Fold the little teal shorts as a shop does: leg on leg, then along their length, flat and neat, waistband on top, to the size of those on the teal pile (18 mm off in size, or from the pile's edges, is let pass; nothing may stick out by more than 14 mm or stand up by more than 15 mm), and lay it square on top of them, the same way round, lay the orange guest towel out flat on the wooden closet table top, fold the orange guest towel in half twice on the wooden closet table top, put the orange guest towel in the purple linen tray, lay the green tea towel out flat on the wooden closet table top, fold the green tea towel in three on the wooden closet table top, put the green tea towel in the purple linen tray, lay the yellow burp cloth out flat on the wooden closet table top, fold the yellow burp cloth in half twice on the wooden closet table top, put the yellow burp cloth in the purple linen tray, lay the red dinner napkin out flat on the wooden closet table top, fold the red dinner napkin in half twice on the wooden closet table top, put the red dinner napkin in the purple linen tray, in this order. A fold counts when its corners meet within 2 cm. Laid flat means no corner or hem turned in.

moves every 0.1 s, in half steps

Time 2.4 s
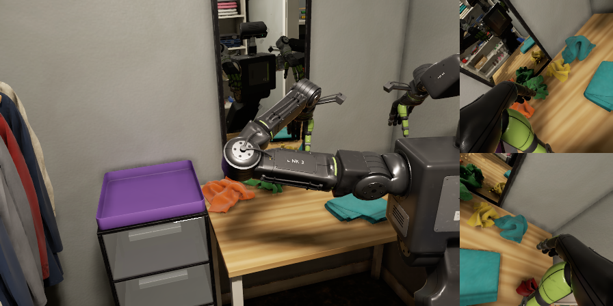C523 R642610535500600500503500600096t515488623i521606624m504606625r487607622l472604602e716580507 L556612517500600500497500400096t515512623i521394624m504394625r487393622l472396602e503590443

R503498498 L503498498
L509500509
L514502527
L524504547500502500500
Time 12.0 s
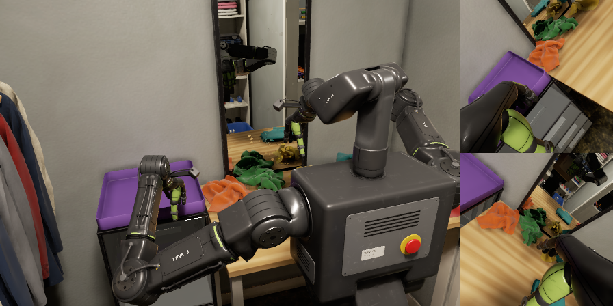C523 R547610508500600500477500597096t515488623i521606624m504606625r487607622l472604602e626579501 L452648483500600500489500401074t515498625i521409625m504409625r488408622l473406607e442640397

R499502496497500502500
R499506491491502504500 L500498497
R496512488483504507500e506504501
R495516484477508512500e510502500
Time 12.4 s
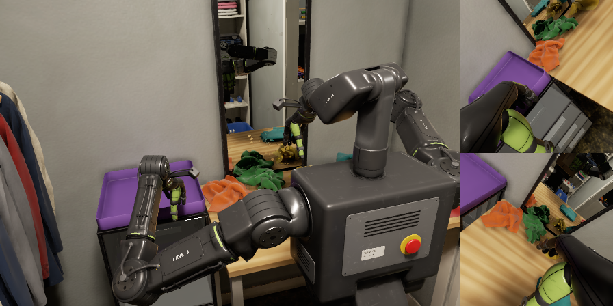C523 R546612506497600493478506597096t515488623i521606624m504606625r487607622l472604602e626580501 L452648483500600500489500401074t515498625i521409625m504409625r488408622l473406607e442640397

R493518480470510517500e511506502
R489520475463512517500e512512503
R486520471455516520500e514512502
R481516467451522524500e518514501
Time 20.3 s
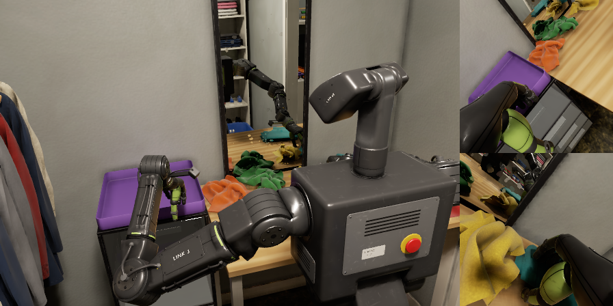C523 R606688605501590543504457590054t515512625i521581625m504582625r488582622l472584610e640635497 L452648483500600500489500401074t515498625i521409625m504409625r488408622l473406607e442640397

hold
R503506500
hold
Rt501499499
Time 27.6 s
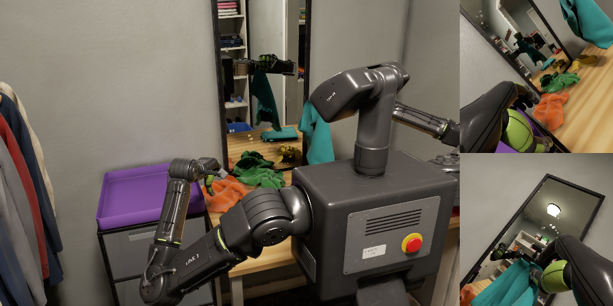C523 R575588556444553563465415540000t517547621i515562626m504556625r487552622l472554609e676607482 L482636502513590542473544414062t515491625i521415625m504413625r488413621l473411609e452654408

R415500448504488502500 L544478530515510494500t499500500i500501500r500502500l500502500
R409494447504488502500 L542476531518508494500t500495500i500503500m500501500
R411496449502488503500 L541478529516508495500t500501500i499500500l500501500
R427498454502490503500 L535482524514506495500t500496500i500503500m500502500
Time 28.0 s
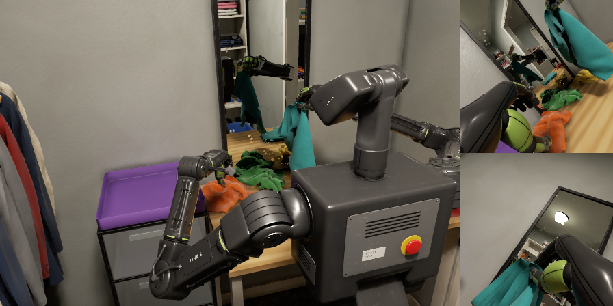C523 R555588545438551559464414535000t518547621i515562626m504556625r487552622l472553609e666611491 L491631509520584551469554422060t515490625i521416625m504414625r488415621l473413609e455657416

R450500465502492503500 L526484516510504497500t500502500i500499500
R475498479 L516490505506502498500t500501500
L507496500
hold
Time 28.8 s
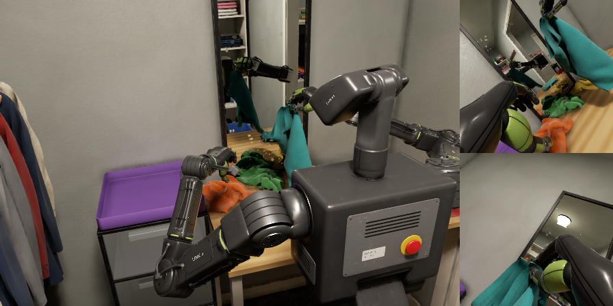C523 R550588542435550558464413534000t518547621i515562626m504556625r487552622l472553609e661614494 L493630511522582553469557424060t515491625i521416625m504416625r488415622l473413610e457659418

R502500499 L500498497
hold
hold
hold
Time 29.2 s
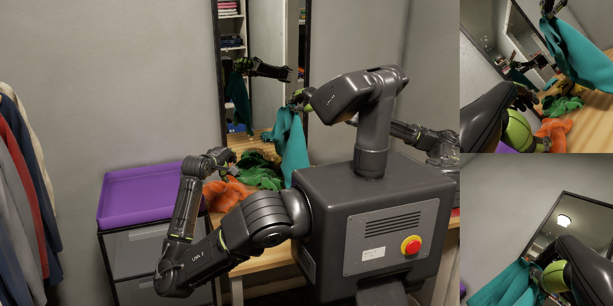C523 R550588542435550558464413534000t518547621i515562626m504556625r487552622l472553609e661614494 L493630511522582553469557424060t515491625i521416625m504416625r488415622l473413610e457659418

hold
L500498497
hold
hold
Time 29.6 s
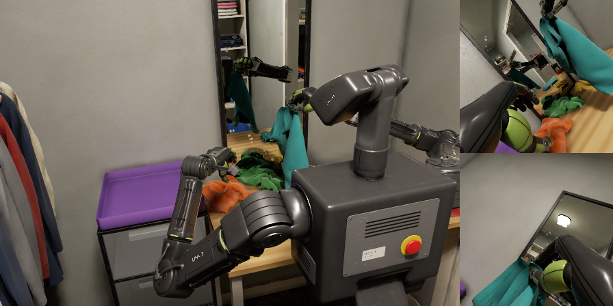C523 R550588542435550558464413534000t518547621i515562626m504556625r487552622l472553609e661614494 L493630511522582553469557424060t515491625i521416625m504416625r488415622l473413610e457659418

hold
hold
hold
hold
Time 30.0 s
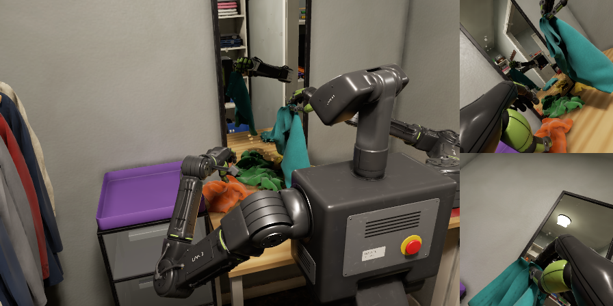C523 R550588542435550558464413534000t518547621i515562626m504556625r487552622l472553609e661614494 L493630511522582553469557424060t515491625i521416625m504416625r488415622l473413610e457659418

hold
hold
hold
hold
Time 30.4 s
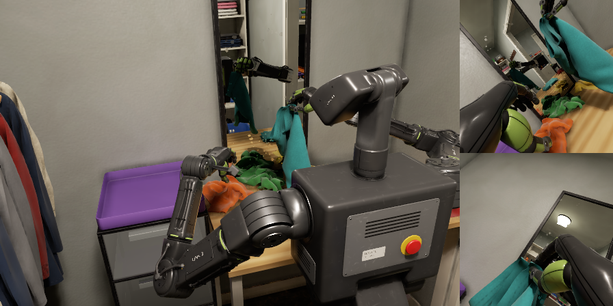C523 R550588542435550558464413534000t518547621i515562626m504556625r487552622l472553609e661614494 L493630511522582553469557424060t515491625i521416625m504416625r488415621l473413610e457659418

hold
hold
hold
hold
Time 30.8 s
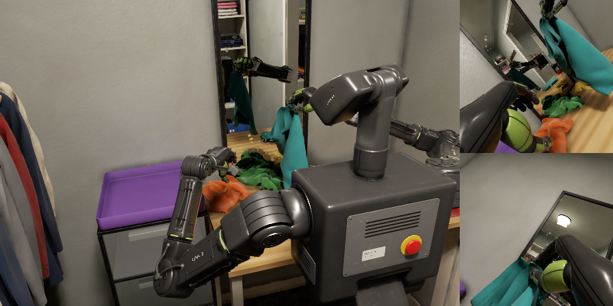C523 R550588542435550558464413534000t518547621i515562626m504556625r487552622l472553609e661614494 L493630511522582553469557424060t515491625i521416625m504416625r488415622l473413610e457659418

hold
hold
hold
hold
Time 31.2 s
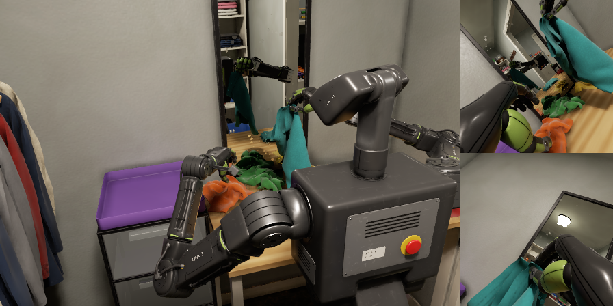C523 R550588542435550558464413534000t518547621i515562626m504556625r487552622l472553609e661614494 L493630511522582553469557424060t515491625i521416625m504416625r488415622l473413610e457659418

hold
hold
hold
hold
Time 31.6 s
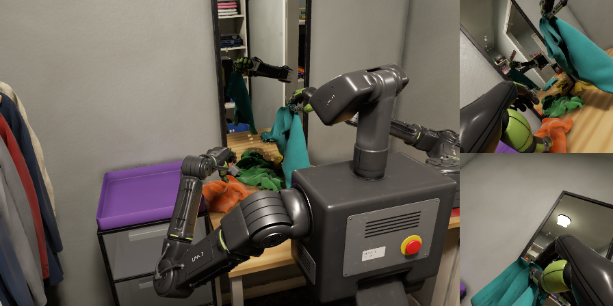C523 R550588542435550558464413534000t518547621i515562626m504556625r487552622l472553609e661614494 L493630511522582553469557424060t515491625i521416625m504416625r488415622l473413610e457659418

hold
hold
hold
hold
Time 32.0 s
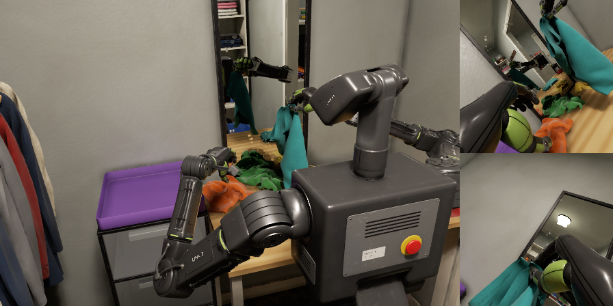C523 R550588542435550558464413534000t518547621i515562626m504556625r487552622l472553609e661614494 L493630511522582553469557424060t515491625i521416625m504416625r488415622l473413610e457659418

hold
hold
hold
hold
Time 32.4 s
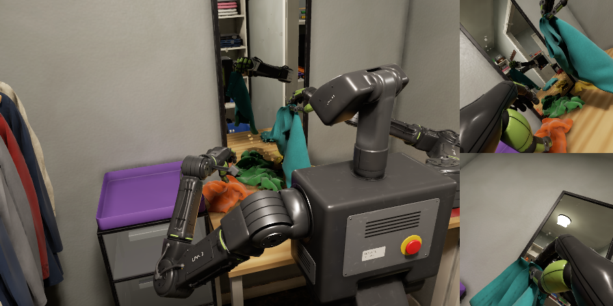C523 R550588542435550558464413534000t518547621i515562626m504556625r487552622l472553609e661614494 L493630511522582553469557424060t515491625i521416625m504416625r488415622l473413610e457659418

hold
hold
hold
hold
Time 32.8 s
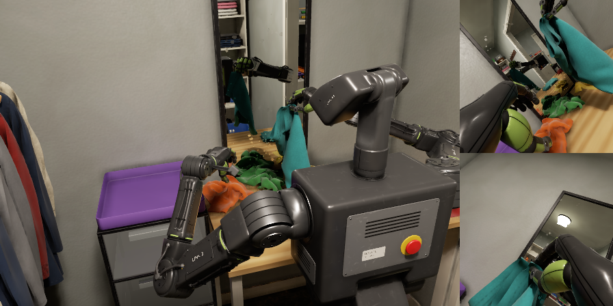C523 R550588542435550558464413534000t518547621i515562626m504556625r487552622l472553609e661614494 L493630511522582553469557424060t515491625i521416625m504416625r488415622l473413610e457659418

hold
hold
hold
hold
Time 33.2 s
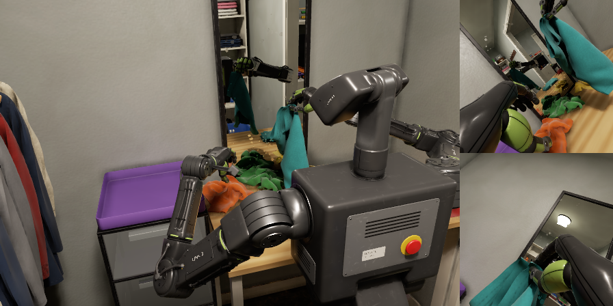C523 R550588542435550558464413534000t518547621i515562626m504556625r487552622l472553609e661614494 L493630511522582553469557424060t515491625i521416625m504416625r488415622l473413610e457659418

hold
hold
hold
hold
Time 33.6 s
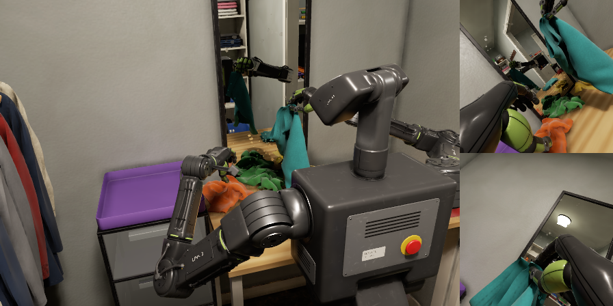C523 R550588542435550558464413534000t518547621i515562626m504556625r487552622l472553609e661614494 L493630511522582553469557424060t515491625i521416625m504416625r488415621l473413610e457659418

hold
hold
hold
hold
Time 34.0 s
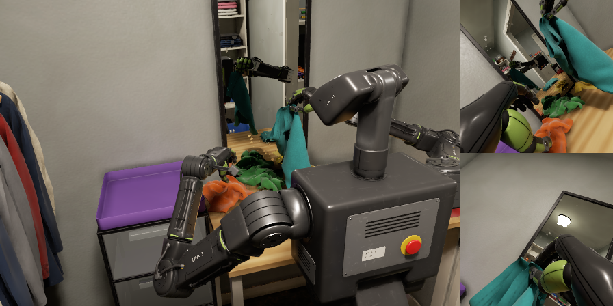C523 R550588542435550558464413534000t518547621i515562626m504556625r487552622l472553609e661614494 L493630511522582553469557424060t515491625i521416625m504416625r488415622l473413610e457659418

hold
hold
hold
hold
